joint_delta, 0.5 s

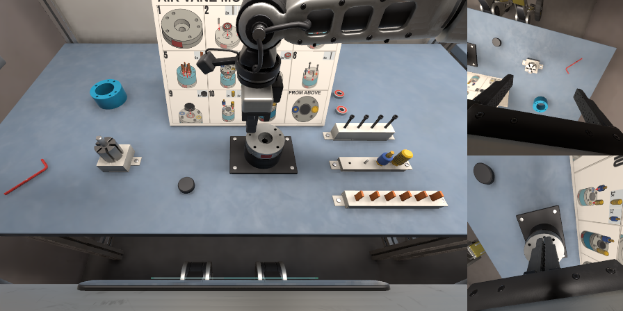R joints 95 22 -100 102 -87 81 -10, 403 -37 101, 0 0 -100, 100 -1 0, 3. L joints 117 75 -83 116 -68 116 -133, 324 332 303, 0 0 -100, 0 100 0, 110. Torso joints 379. Base. Head 0 57. Camera 110 0 438, 54 0 -84, 0 -100 0

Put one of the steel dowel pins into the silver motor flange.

R499501499504498498504497 B500500500 E500500
